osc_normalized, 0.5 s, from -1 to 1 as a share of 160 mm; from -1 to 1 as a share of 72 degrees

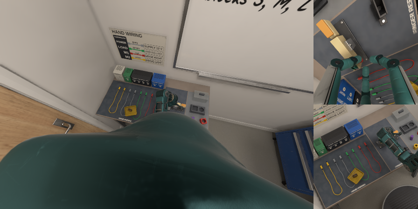R 457 3 97, 5 0 -100, -51 86 -2, 25, tips 0 -21 152, 18 10 152, -18 10 152. Camera 89 15 883, 41 10 -91, 25 -97 0

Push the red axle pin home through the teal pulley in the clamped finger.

[-0.059, -0.004, 0.232, 0.000, 0.000, 0.000, 0.20, 0.000, -0.128, 0.003, 0.109, 0.061, 0.002, -0.110, 0.064, 0.001]
